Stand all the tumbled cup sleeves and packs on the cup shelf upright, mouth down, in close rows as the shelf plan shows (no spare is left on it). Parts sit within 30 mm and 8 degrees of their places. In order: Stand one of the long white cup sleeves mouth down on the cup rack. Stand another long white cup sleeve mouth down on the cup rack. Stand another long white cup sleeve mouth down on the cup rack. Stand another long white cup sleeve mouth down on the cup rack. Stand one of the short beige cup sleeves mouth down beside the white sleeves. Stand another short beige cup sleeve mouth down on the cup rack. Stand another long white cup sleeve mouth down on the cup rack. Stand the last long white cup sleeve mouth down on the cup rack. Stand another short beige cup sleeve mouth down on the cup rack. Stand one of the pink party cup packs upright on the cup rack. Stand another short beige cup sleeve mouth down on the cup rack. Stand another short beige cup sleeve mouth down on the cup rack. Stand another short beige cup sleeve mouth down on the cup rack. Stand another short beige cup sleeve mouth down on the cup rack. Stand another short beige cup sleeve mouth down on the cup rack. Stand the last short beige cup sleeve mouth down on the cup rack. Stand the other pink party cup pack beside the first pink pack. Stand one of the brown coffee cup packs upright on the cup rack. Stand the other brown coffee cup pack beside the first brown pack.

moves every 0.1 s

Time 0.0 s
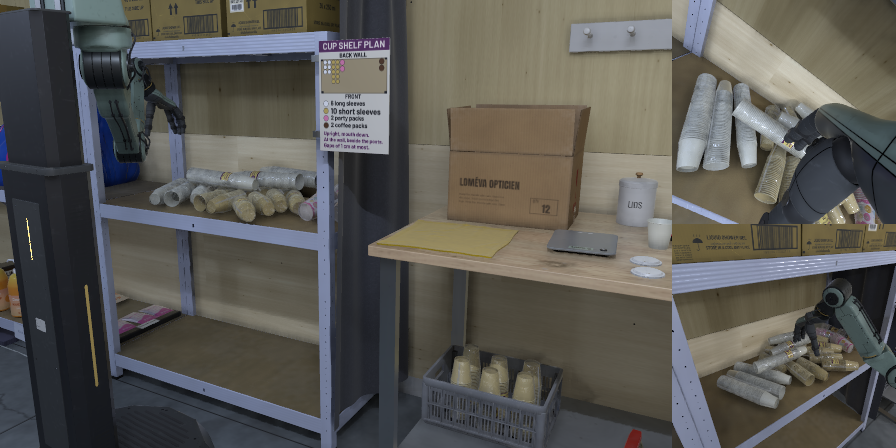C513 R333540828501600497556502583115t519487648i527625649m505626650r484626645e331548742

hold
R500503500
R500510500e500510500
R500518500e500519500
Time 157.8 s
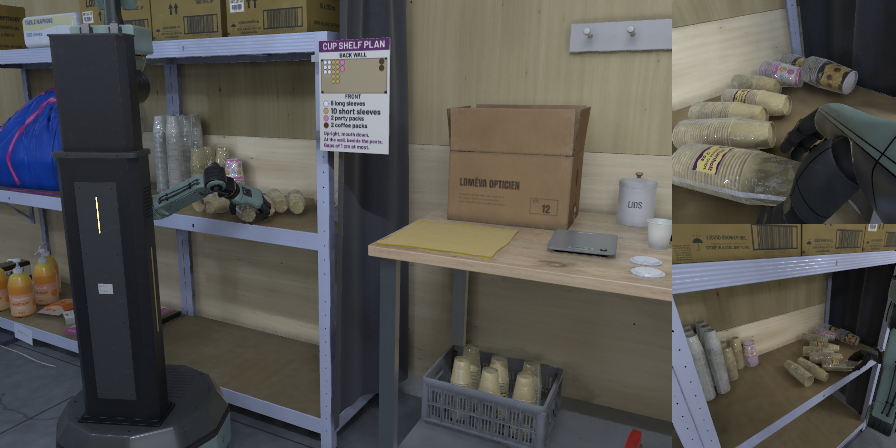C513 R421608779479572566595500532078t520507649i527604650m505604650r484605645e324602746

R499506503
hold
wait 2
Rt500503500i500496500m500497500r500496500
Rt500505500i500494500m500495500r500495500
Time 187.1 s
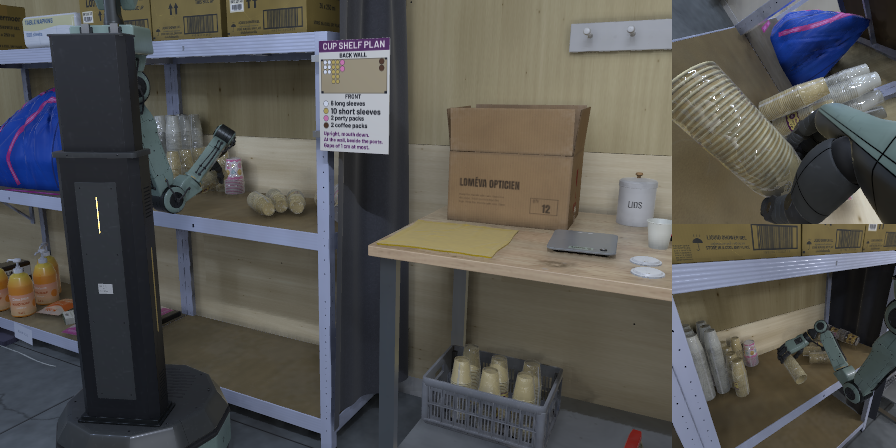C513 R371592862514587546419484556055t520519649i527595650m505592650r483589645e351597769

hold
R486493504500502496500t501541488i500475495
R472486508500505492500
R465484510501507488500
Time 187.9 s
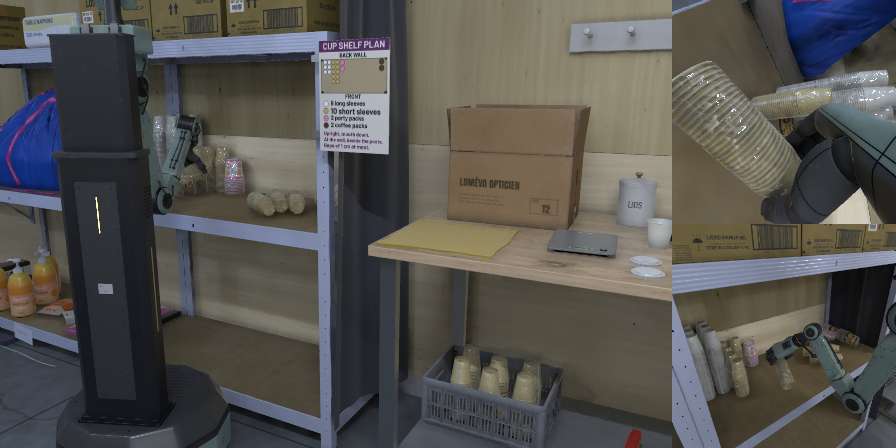C513 R351584869546577545427503569055t520520649i527595650m505592650r483589645e338599769

R472490506507507487500
R472491506507506486500
R472492507508506486500
R473493506510506485500
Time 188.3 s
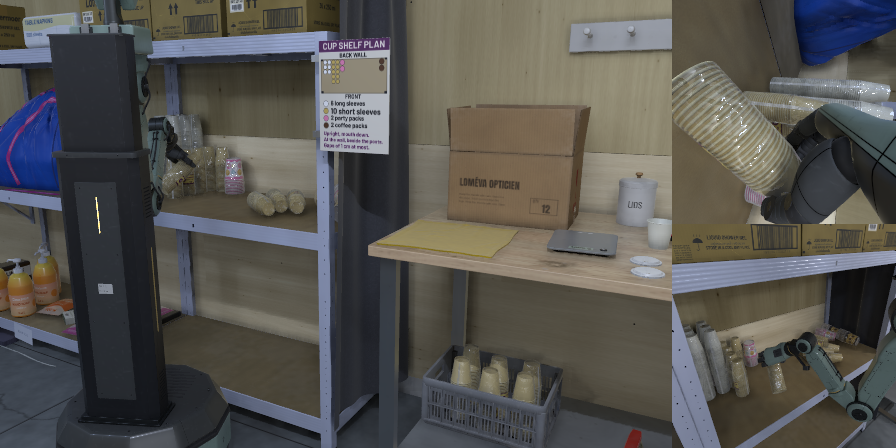C513 R339580872565560546437509577055t520520649i527595650m505593650r483589645e330600765

R472494506511505484500
R471495507512504483500t500540488m500487497r501495500
R471496507513503483500
R471498507513502482500
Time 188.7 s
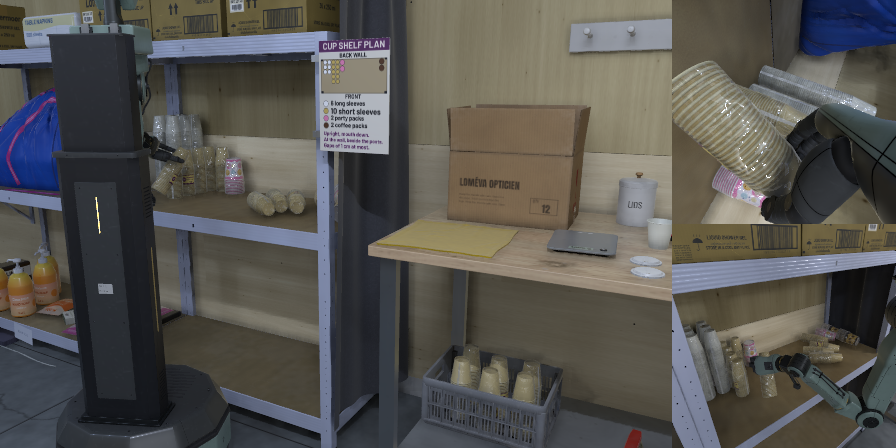C513 R327577876581533549446510583055t520519649i527595650m505593650r484589645e326601759

R471500508514501482500
R472503509515499482500
R474506509514497482500
R477508510513496483500
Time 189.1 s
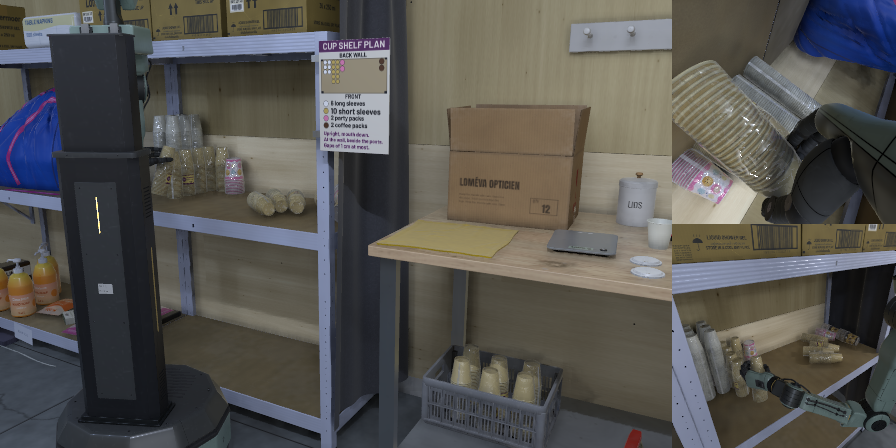C513 R315577880585498553448506585055t519519648i527595650m505592650r484589646e326601754

R481509511511496485500
R486510511509496488500
R490510511506496492500
R493511512503497496500
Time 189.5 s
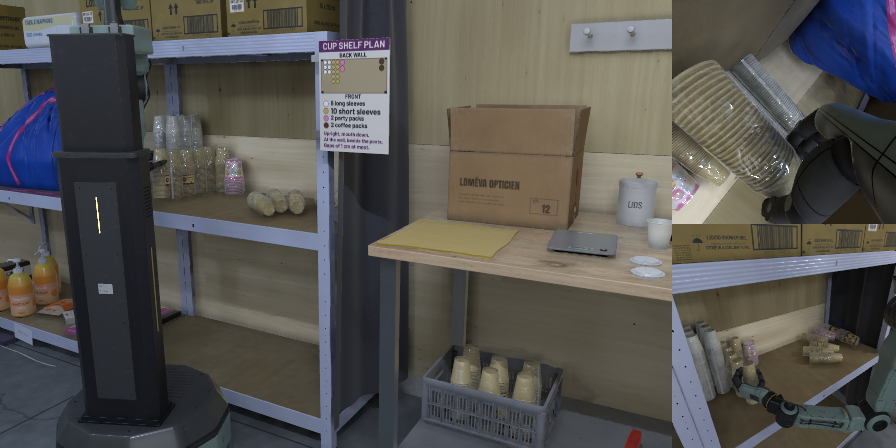C513 R308581885580475555444504583055t519519648i527595650m505592650r484589646e325601754

R496508509501499498500
R499503504
hold
hold
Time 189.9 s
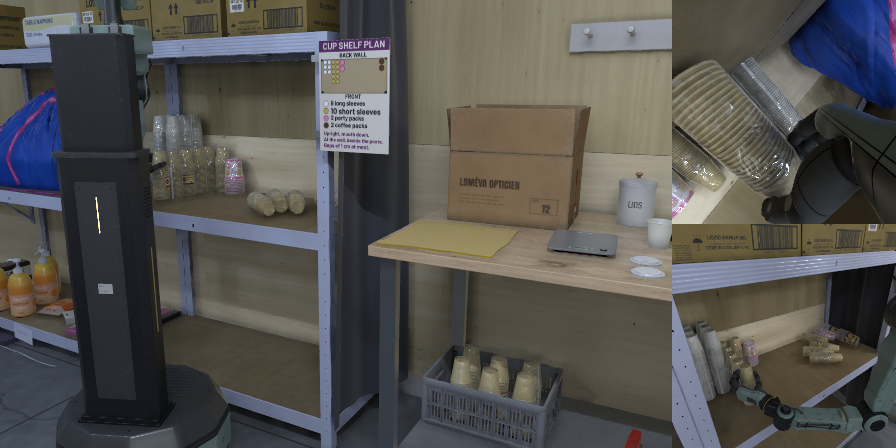C513 R307583888579473556443504582055t519519648i527595650m505592650r484589646e324601756

hold
hold
R499501501
R499502503
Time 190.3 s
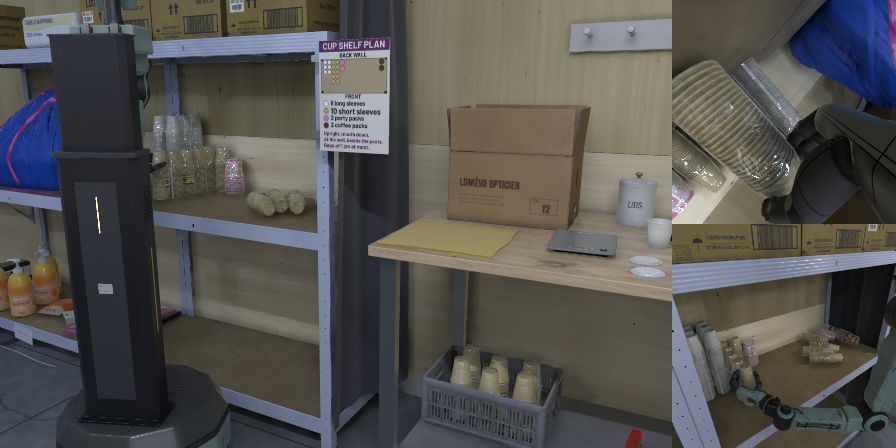C513 R307583888579473556443504582055t519519648i527595650m505592650r484589646e324601756

R499502504500500499500
R499502505
R499502505
R499503503
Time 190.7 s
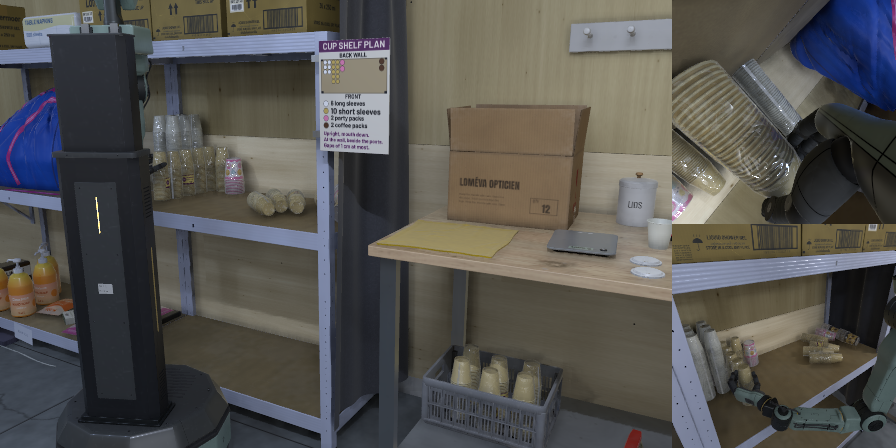C513 R307585890578473556443504582055t519519648i527595650m505592650r484589646e324601758

R500504501
R500504500
R500504500
R500504500
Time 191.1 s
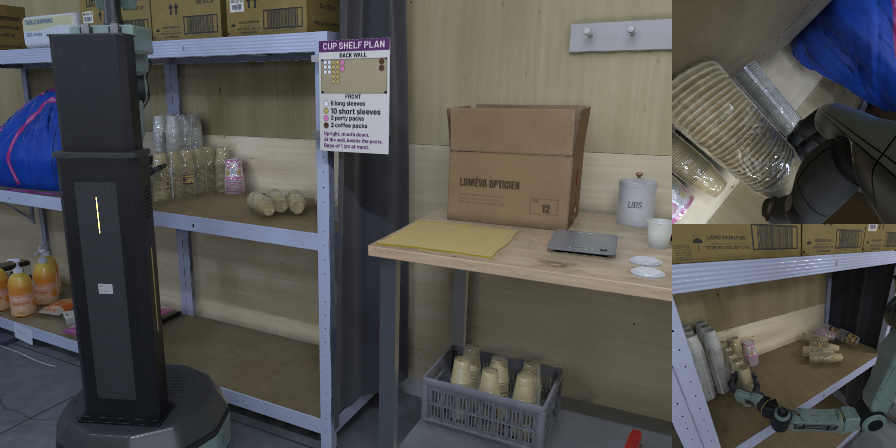C513 R306586890578472556443504582055t519519648i527595650m505593650r484589646e323601758

R500500500
hold
hold
hold
hold
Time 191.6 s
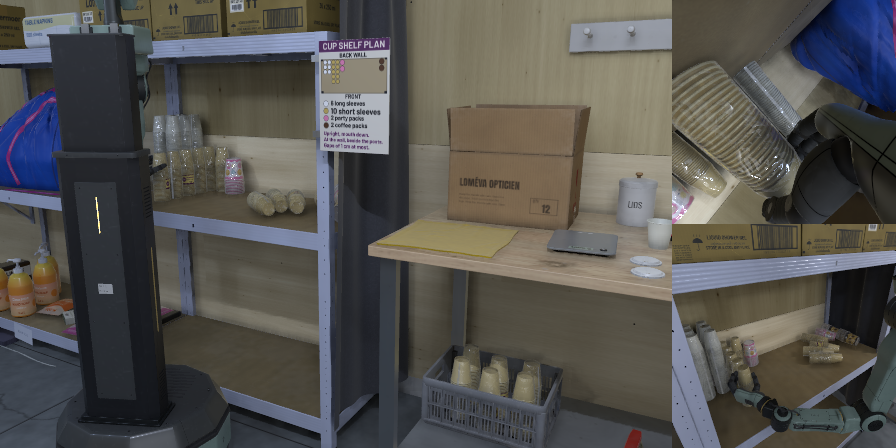C513 R306586890578473556443504582055t518519648i527595650m505593650r484589646e323601758

hold
Rt495500499i500511500m500511500r500510500
Rt493484499i500517500m500513500r500513500
Rt493481499i500517499m500513500r501513500
Rt496481499i500512498m500510499r500508500
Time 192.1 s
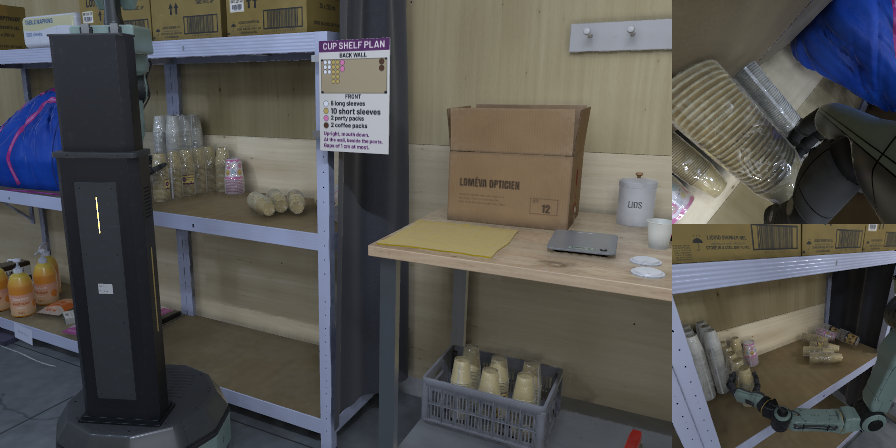C513 R307586890578473556443504582079t513508648i527609650m505604650r484601646e323601758

R500500500500500499500t499496499i500499500m500501500r500499500
Rt500505500i500494501m500496500r499496500
Rt501509501i500492501r500495500
Rt501507501m500496500
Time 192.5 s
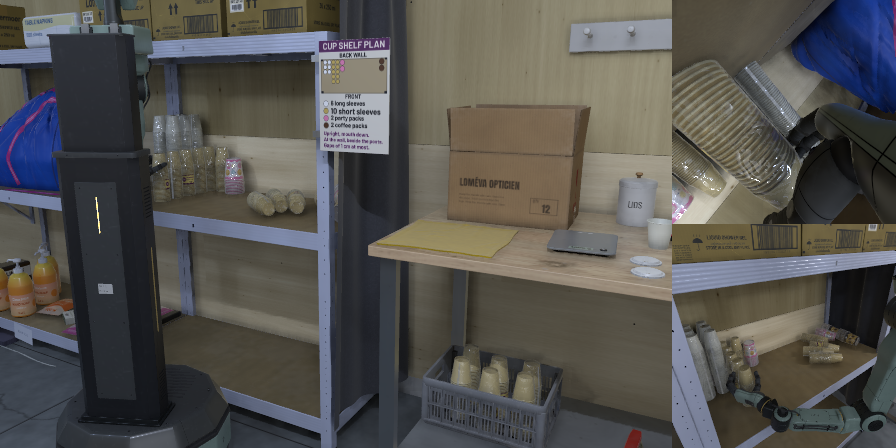C513 R306586890578472556443505582080t512507647i527607650m505604650r484599646e323601758

hold
Rt500503500
hold
hold
R490501492
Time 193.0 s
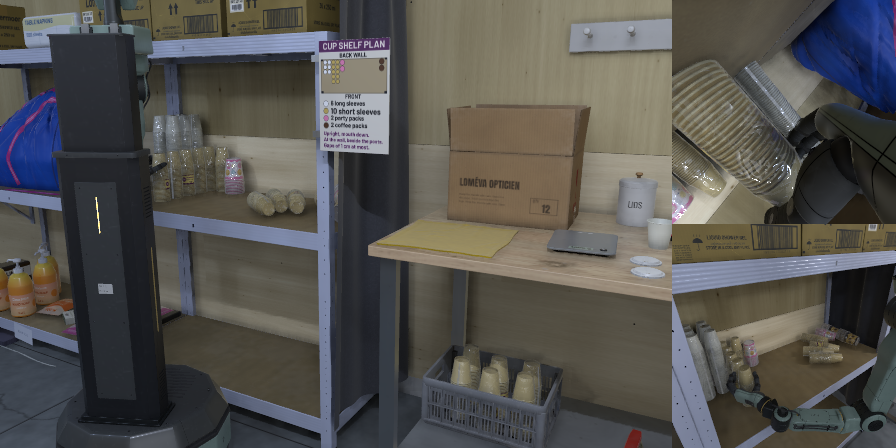C513 R306586890578472556443505582073t512512648i527605650m505602650r484598646e323601758

R478503483
R470503474500500502500
R471502467501502505500
R488497457504506512500
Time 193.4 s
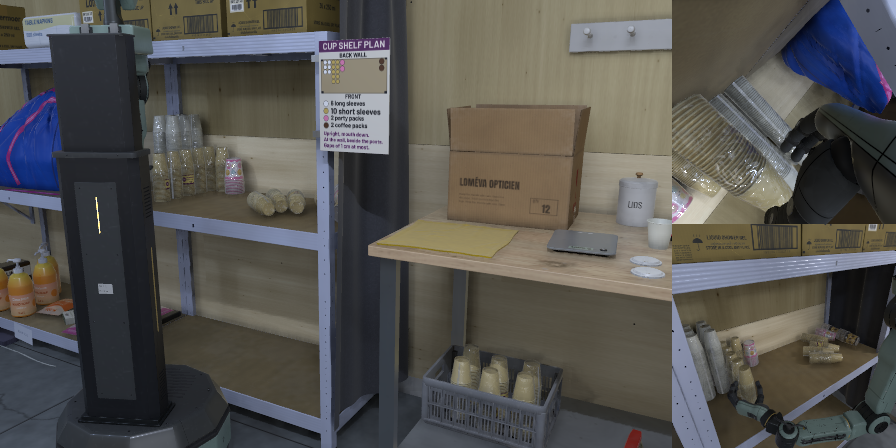C513 R295587879580475555444502583073t512512648i527605650m505602650r484598646e323601755

R510493451506510519500
R530491456507514522500
R543491465507516523500
R551492474506518522500
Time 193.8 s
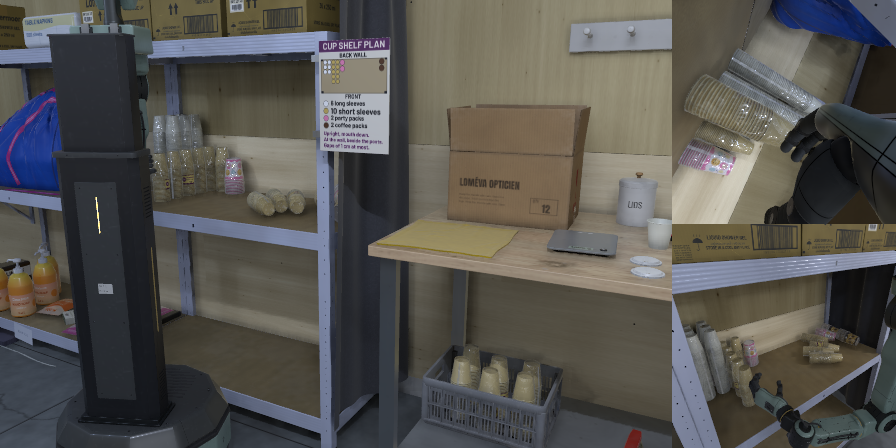C513 R309584859594502535466477591073t512512648i527605650m505602650r484598646e327602748

R556493479506519521500
R560493482506520521500
R562493483506520520500
R563493484507520519500
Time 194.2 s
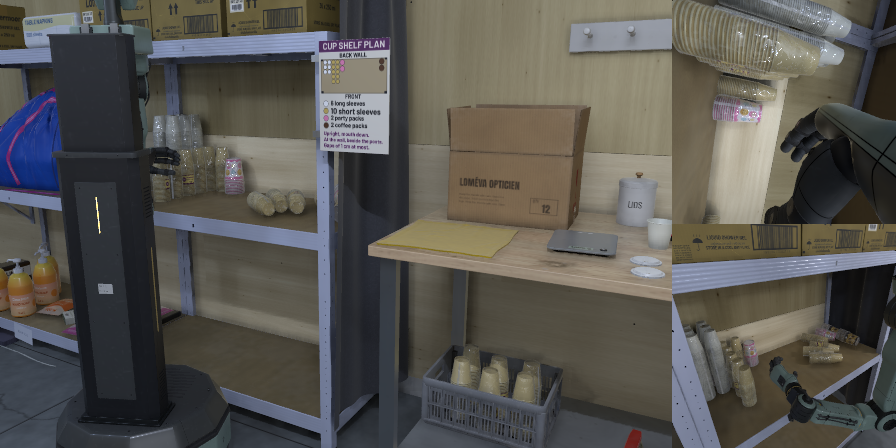C513 R335581851595530509503463593073t512512648i527605650m505602650r484598646e330602746

R563495484508519519500
R562496485508517518500
R560496486508516516500
R558497485509515514500
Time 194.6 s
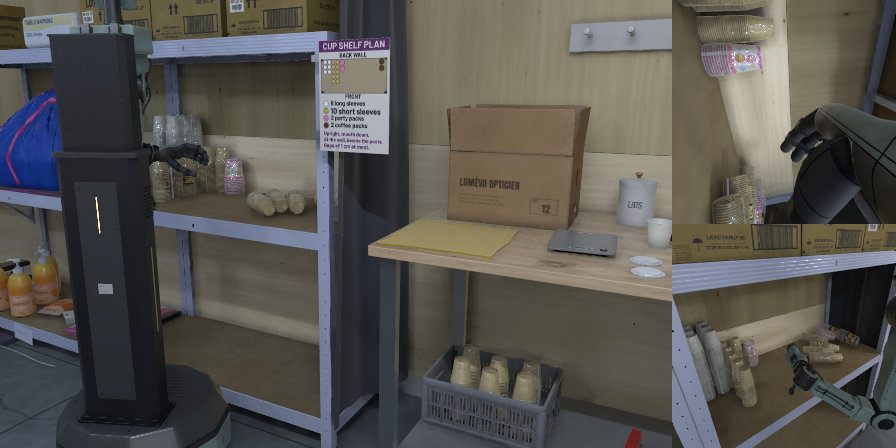C513 R362580844583555491536458583073t512512648i527605650m505602650r484598646e330602747

R555497485509513512500
R553498485509512511500
R550498485510511510500
R549498485510510510500
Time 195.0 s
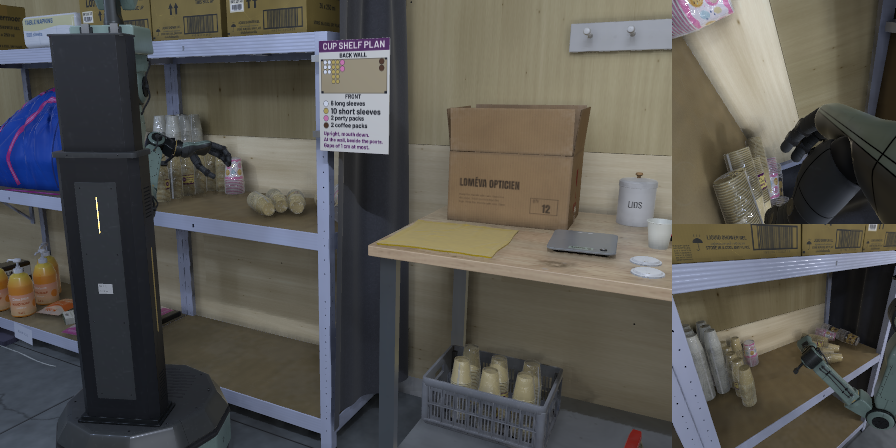C513 R385579838570570486558457569073t512512648i527605650m505602650r484598646e331602748

R548498484510510509500
R547500483511509509500
R546500483511509509500
R545500482511509508500
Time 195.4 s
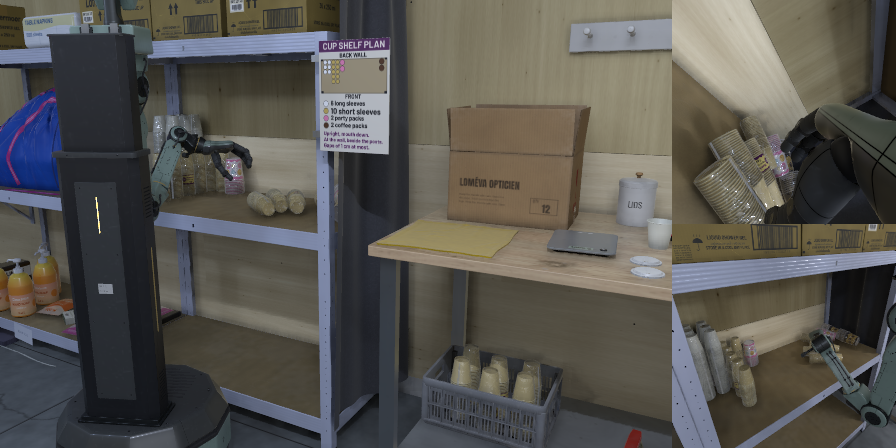C513 R406580831556582489573457553073t512512648i527605650m505602650r484598646e333602751

R545500482512508507500
R544500481512507507500
R543500481513506507500
R542501481513506507500
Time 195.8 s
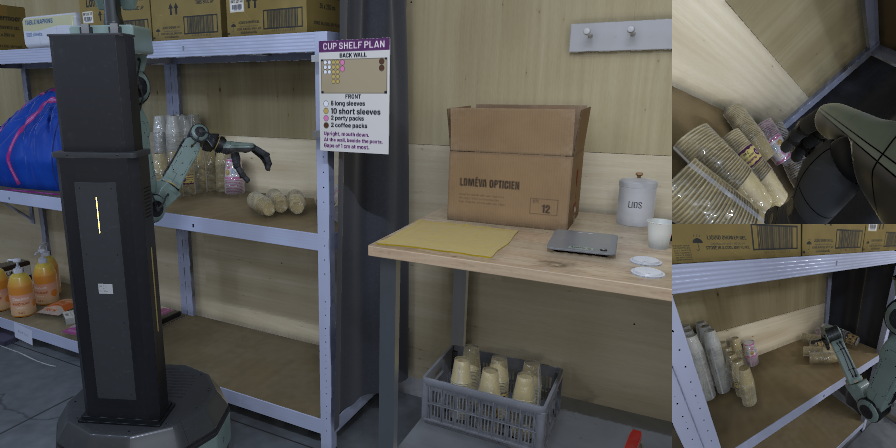C513 R425580823544590500583459538073t512512648i527605650m505602650r484598646e337601753

R542503479513506507500
R542504479514505507500
R542506479514505507500
R543509480514505507500
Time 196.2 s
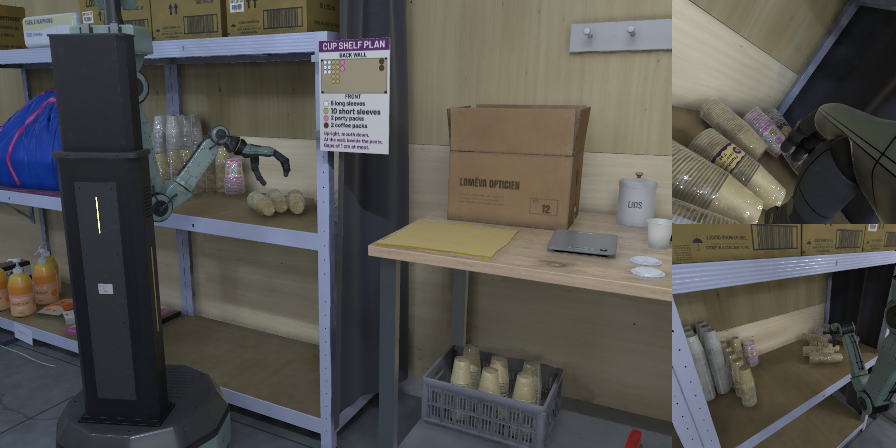C513 R443582815533593516590464524073t512512648i527605650m505602650r484598646e343601754

R541513482514505506500
R532517488510504504500
R522518494506502502500
R511511497503501500500
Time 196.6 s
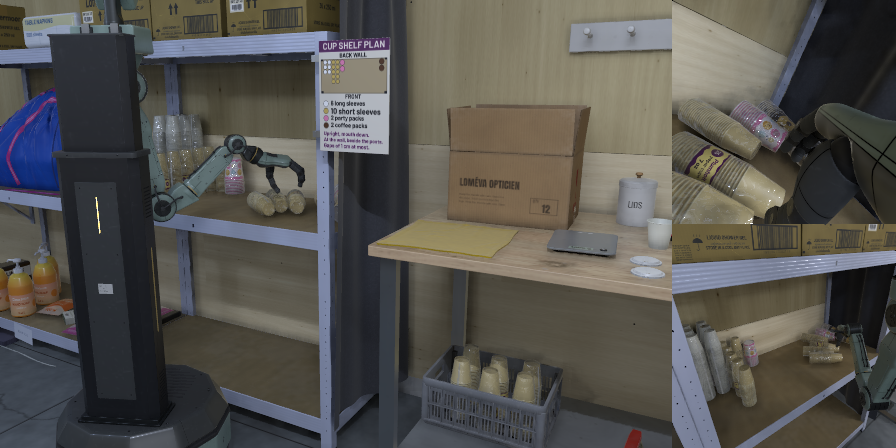C513 R455590811527592527593468516073t512512648i527605650m505602650r484598646e348600753

R503504498
hold
hold
hold
hold
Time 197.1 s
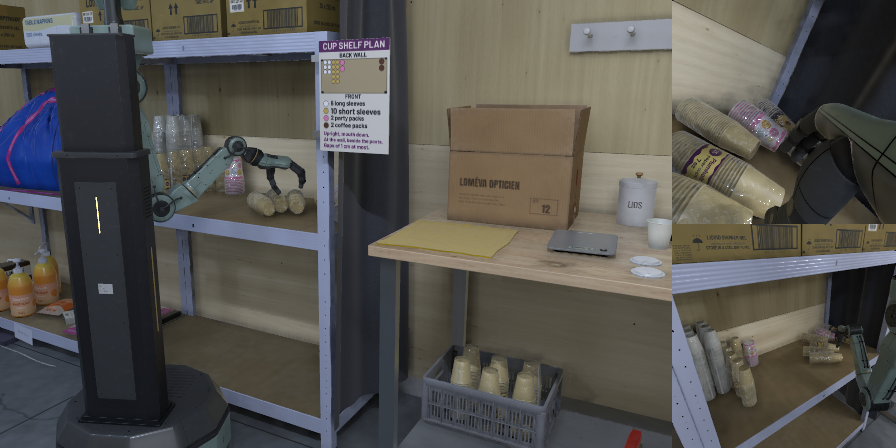C513 R455590810528592527593467515073t512512648i527605650m505602650r484598646e347600752

R505509503t507496501i500499500m501502500r500507500
R509518506500501500500
R507515505
R503508503m500501500
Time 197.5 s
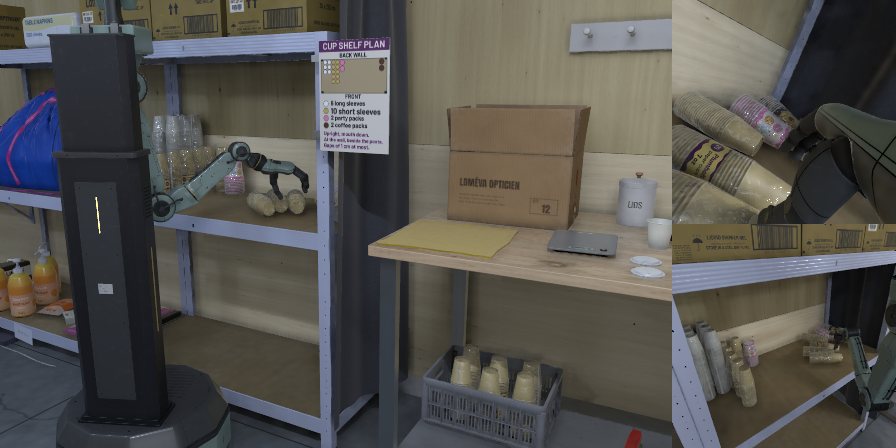C513 R458595812528592527593467514077t519508649i527604650m506604650r484605646e347600753

R501504501
R501503500
R501503500
R502504501t501500500
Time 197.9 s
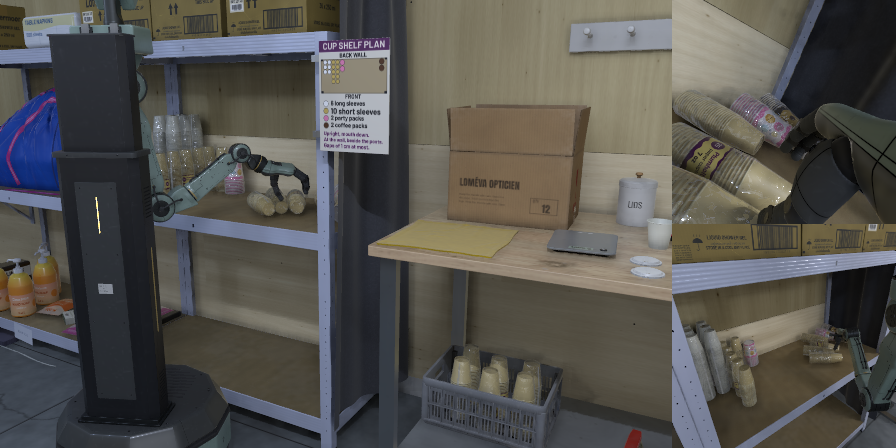C513 R459597813528592527593467514077t519508649i527604650m505604650r484605646e347600753

R503508502
R505512503501501499500
R506519504t501499500
R508528505
